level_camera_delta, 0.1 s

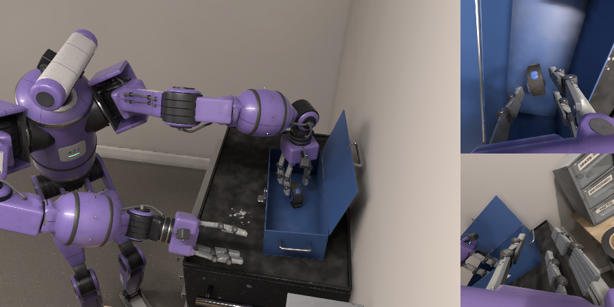R 13 862 700, 96 26 -4, -24 78 -58, 50. L 199 913 988, 0 100 0, -96 0 -28, 60. Camera 1955, 0 63 78, 100 0 0

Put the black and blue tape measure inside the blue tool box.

R500500500500500500500 L497452501500500500500
